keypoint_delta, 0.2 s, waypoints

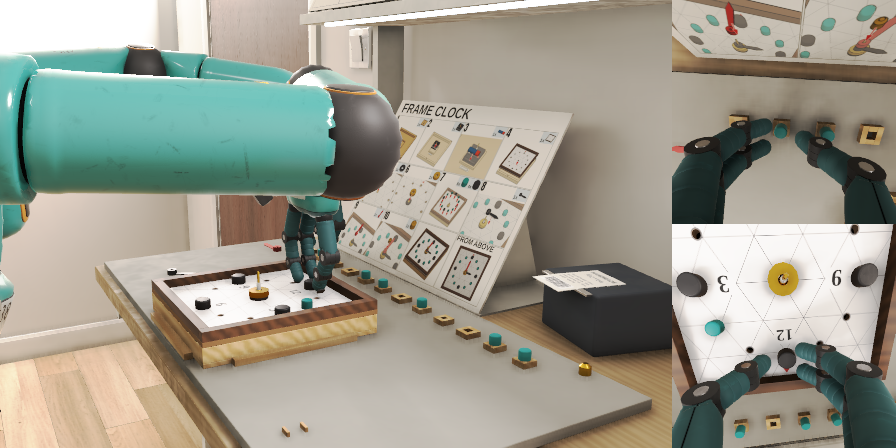R -34 273 902, -4 100 8, -46 -8 88, 23, tips 0 -21 146, 12 19 147, -12 20 147. L -24 291 1156, -4 100 6, 46 7 -88, 22, tips 0 19 145, 12 -19 146, -12 -20 146. Base. Camera 337, 0 22 97, 100 1 0

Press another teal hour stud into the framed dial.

R502489497493501511498499502t500501500i500500500m500500500 L500511500498500505502500495t500495499i500504499m500504499 B500500500
